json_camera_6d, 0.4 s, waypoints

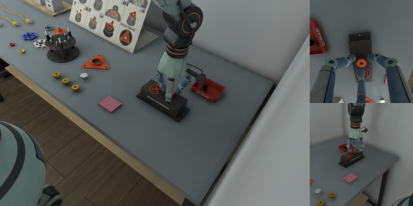R 50 -35 717, -6 68 73, -96 17 -23, 33, tips 0 -24 147, 22 12 146, -22 13 147. Base. Camera 565, 7 -68 -73
{"arm": {"position": [0.050, -0.035, 0.717], "rotation": [0.283, 0.714, -0.640, -0.957, 0.169, -0.234], "gripper": 0.033, "thumb": [0.000, -0.024, 0.147], "index": [0.022, 0.012, 0.146], "middle": [-0.022, 0.013, 0.147]}, "base": [0.000, 0.000, 0.000]}

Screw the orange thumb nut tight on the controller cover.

{"arm": {"position": [0.050, -0.035, 0.717], "rotation": [0.281, 0.713, -0.642, -0.958, 0.168, -0.233], "gripper": 0.027, "thumb": [0.000, -0.019, 0.147], "index": [0.018, 0.010, 0.146], "middle": [-0.018, 0.010, 0.147]}, "base": [0.000, 0.000, 0.000]}
